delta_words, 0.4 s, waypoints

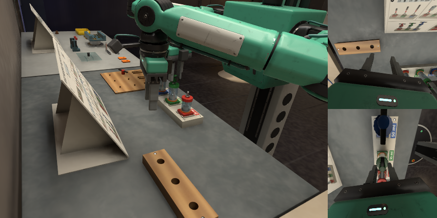R 66 316 852, 0 100 0, 78 0 63, 31. L -15 268 537, 0 100 0, -22 0 97, 49. Base. Camera 453, 3 48 88, 100 -7 0

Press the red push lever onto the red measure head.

R left 4 up 48 away 6 tipaway 0 L right 0 tipaway 0 B500500500
